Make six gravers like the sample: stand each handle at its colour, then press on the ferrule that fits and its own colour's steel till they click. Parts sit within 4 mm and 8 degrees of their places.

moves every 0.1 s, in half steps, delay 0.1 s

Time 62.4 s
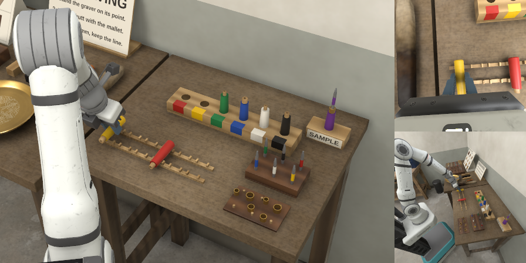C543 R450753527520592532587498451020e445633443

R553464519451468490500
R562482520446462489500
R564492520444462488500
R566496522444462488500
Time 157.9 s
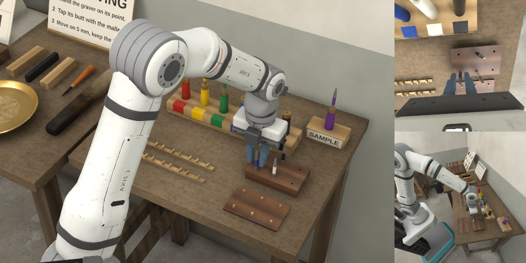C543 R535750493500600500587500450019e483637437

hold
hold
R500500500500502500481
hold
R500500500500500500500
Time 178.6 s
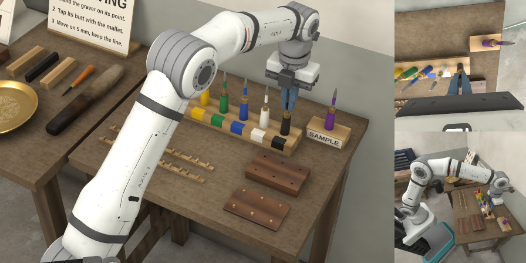C543 R555734522500600500586500449006e495652454

R500502500498500501514
R500502500498500501513
hold
hold
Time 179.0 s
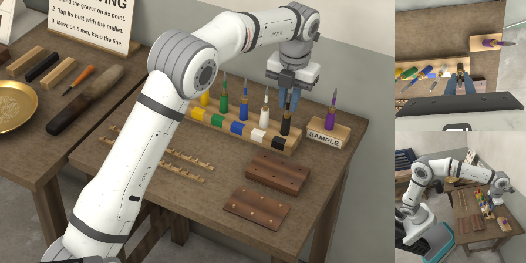C543 R555734522500600499586500449020e495652454

R498498497
R492494486502500499500
R481488472506500498510
R464474457512500493500
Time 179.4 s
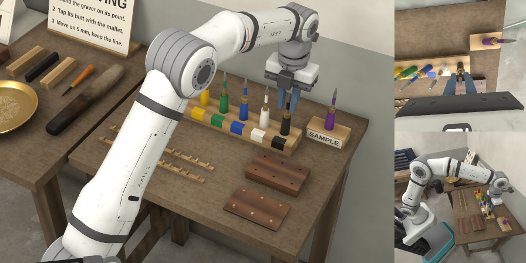C543 R553733520500600501586500449019e493649451

R449460451520500490522
R440444453528500483500
R439438459534500481518
R442436465535500480500
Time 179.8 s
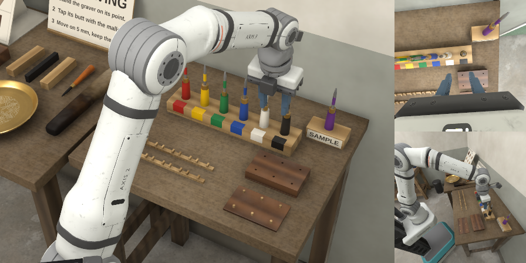C543 R542723511511598519586500450050e478634434

R442436469534500481515
R446438474532500480500
R451442477531500481508
R464454483524500486500
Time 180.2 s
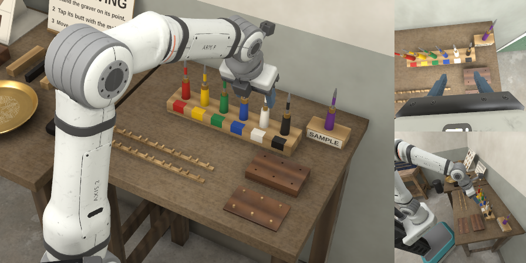C543 R531711505524588541586500449070e460626415

R476468489517500492500
R488484497
hold
R500500500500500500500
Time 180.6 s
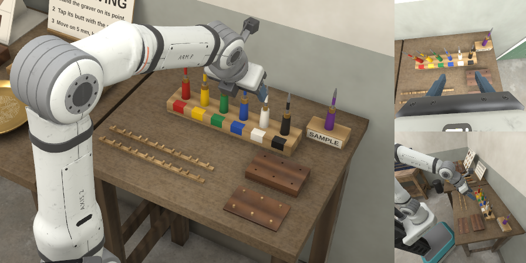C543 R528706503527584547586500449070e455625409

hold
hold
hold
hold
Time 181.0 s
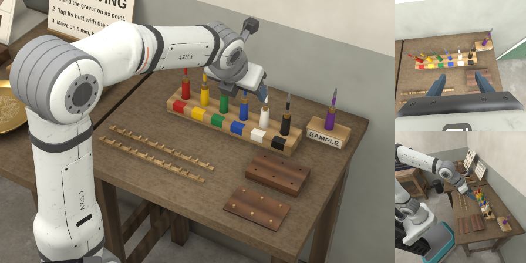C543 R528706503528584547586500449070e455625409

hold
hold
hold
hold
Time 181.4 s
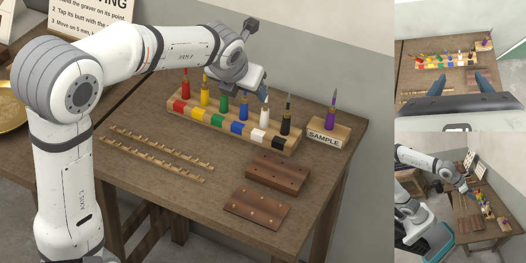C543 R528706503528584547586500449070e455625409

hold
hold
hold
hold
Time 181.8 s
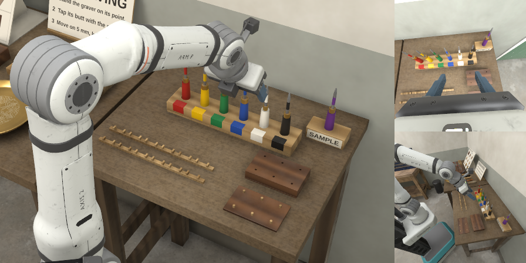C543 R528706503528584547586500449070e455625409

done
